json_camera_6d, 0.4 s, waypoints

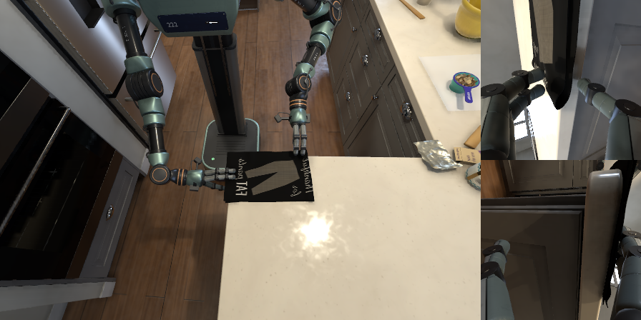R -48 81 794, 97 12 19, 22 -46 -86, 126, tips 0 -75 145, 12 75 147, -12 74 147. L 202 -31 755, -2 100 -5, 10 5 99, 40, tips 0 30 146, 12 -28 147, -12 -28 147. Camera 1586, -9 -47 -88
{"right": {"position": [-0.048, 0.081, 0.794], "rotation": [0.012, -0.883, 0.470, 0.225, -0.456, -0.861], "gripper": 0.126, "thumb": [0.000, -0.075, 0.145], "index": [0.012, 0.075, 0.147], "middle": [-0.012, 0.074, 0.147]}, "left": {"position": [0.202, -0.031, 0.755], "rotation": [-0.995, -0.013, 0.103, 0.102, 0.054, 0.993], "gripper": 0.040, "thumb": [0.000, 0.030, 0.146], "index": [0.012, -0.028, 0.147], "middle": [-0.012, -0.028, 0.147]}}

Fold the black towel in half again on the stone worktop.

{"right": {"position": [-0.054, 0.081, 0.796], "rotation": [0.011, -0.883, 0.469, 0.230, -0.454, -0.861], "gripper": 0.117, "thumb": [0.000, -0.075, 0.146], "index": [0.012, 0.069, 0.149], "middle": [-0.012, 0.070, 0.148]}, "left": {"position": [0.198, -0.030, 0.756], "rotation": [-0.995, -0.013, 0.102, 0.101, 0.052, 0.994], "gripper": 0.040, "thumb": [0.000, 0.030, 0.146], "index": [0.012, -0.028, 0.147], "middle": [-0.012, -0.028, 0.147]}}
